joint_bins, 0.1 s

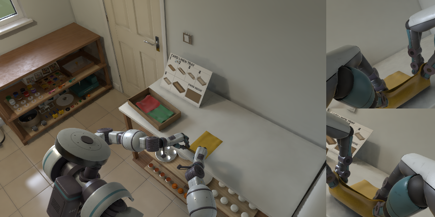R joints 82 68 -57 125 24 -36 63, 748 -202 873, 46 30 -84, 82 22 53, 0, tips 21 46 155, 30 64 155, 6 62 155. L joints 83 27 -60 122 3 -73 64, 739 -91 873, 48 -27 -84, -83 16 -53, 0, tips 21 -48 155, 31 -65 156, 6 -63 155. Torso joints 308. Base. Camera -57 -802 2293, 47 53 -71, 71 -70 -6

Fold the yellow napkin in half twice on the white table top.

137 126 125 124 144 122 119 0 128 128 128 128 128 128 128 128 128 133 126 130 124 139 124 125 0 128 128 128 128 128 128 128 128 128 128 128 128 128
